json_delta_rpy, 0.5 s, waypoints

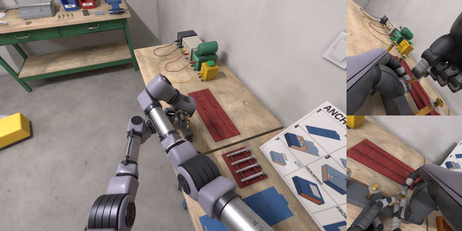R 656 -194 899, 1 0 -100, -8 -100 0, 1, tips 15 35 108, 22 57 110, 5 44 63, -12 42 56, -28 40 51. L 663 -182 871, -24 -96 -16, -97 25 0, 3, tips 15 -37 124, 21 -56 125, 5 -55 125, -12 -42 58, -28 -40 53. Base. Head -16 52. Camera 234 -20 1457, 60 -17 -78, -27 -96 0

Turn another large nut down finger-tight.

{"right": {"position": {"x": -2.4, "y": -0.4, "z": -2.0}, "rotation": {"roll": 0.0, "pitch": 0.8, "yaw": -2.3}, "grip": 0.02, "thumb": {"thumb_x": -0.1, "thumb_y": -1.9, "thumb_z": -0.1}, "index": {"index_x": 0.0, "index_y": 1.0, "index_z": 0.0}, "middle": {"middle_x": 0.0, "middle_y": 0.0, "middle_z": -0.1}, "ring": {"ring_x": 0.2, "ring_y": -0.8, "ring_z": 0.4}, "little": {"little_x": 0.2, "little_y": 0.1, "little_z": -0.1}}, "left": {"position": {"x": -3.0, "y": -3.6, "z": -0.8}, "rotation": {"roll": -0.1, "pitch": 0.2, "yaw": -0.1}, "grip": 0.00, "thumb": {"thumb_x": 0.8, "thumb_y": -12.2, "thumb_z": -3.5}, "index": {"index_x": 0.0, "index_y": 4.9, "index_z": -1.8}, "middle": {"middle_x": 0.0, "middle_y": 6.3, "middle_z": -2.6}, "ring": {"ring_x": 0.1, "ring_y": 0.0, "ring_z": -0.1}, "little": {"little_x": 0.2, "little_y": -0.1, "little_z": -0.1}}}
